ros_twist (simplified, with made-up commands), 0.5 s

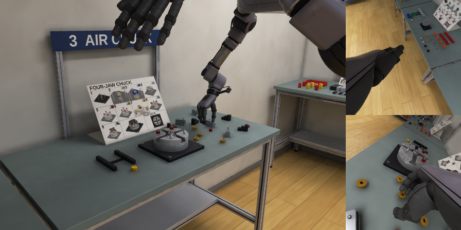R 46 -473 927, -10 13 -99, 91 42 -3, 39, tips 15 19 124, 23 73 125, 5 73 125, -11 40 66, -27 37 60. L 447 331 1402, -6 -50 -87, -78 -52 35, 29, tips 55 -104 74, 30 -143 97, 5 -154 102, -20 -144 98, -44 -120 88. Base. Camera 556 882 1410, -22 -93 -30, -97 23 1

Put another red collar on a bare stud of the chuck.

right_twist: {linear: {x: -0.054, y: -0.097, z: -0.023}, angular: {x: -0.24, y: -0.18, z: -0.16}}
right_gripper: {position: 0.039}
right_thumb: {thumb_x: 0.000, thumb_y: 0.000, thumb_z: 0.000}
right_index: {index_x: 0.000, index_y: 0.000, index_z: 0.000}
right_middle: {middle_x: 0.000, middle_y: 0.000, middle_z: 0.000}
right_ring: {ring_x: 0.000, ring_y: 0.000, ring_z: 0.000}
right_little: {little_x: 0.000, little_y: 0.000, little_z: 0.000}
left_twist: {linear: {x: 0.000, y: 0.000, z: 0.000}, angular: {x: 0.00, y: 0.00, z: 0.00}}
left_gripper: {position: 0.029}
left_thumb: {thumb_x: 0.000, thumb_y: 0.000, thumb_z: 0.000}
left_index: {index_x: 0.000, index_y: 0.000, index_z: 0.000}
left_middle: {middle_x: 0.000, middle_y: 0.000, middle_z: 0.000}
left_ring: {ring_x: 0.000, ring_y: 0.000, ring_z: 0.000}
left_little: {little_x: -0.001, little_y: -0.006, little_z: -0.005}
cmd_vel: {linear: {x: 0.000, y: 0.000}, angular: {z: 0.000}}
